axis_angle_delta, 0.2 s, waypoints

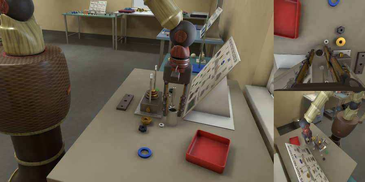R 658 -259 861, 0 0 -100, -96 28 0, 38. Base. Camera 495 -913 1263, 4 89 -44, 100 -3 3

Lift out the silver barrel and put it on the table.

position: -0.1 0.0 -0.4; gripper: 2.8
base: 0.0 0.0 0.0
